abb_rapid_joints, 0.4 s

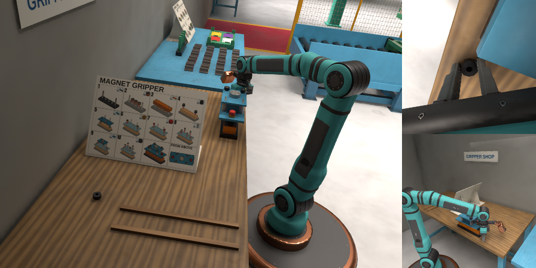R joints 62 -9 118 2 71 0, 295 -424 21, 2 2 -100, 89 46 3, 26. Base. Camera 623 1075 745, -9 -85 -52, -99 4 11
MoveAbsJ [62.0,-8.8,118.3,2.0,71.1,0.1], vmax, fine, tool0;
g_MoveTo 26.0;
Set_base [0.0,0.0,0.0];

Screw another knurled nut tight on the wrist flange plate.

MoveAbsJ [61.6,-9.4,118.2,0.3,70.8,-0.3], vmax, fine, tool0;
g_MoveTo 0.3;
Set_base [-0.1,0.1,0.0];
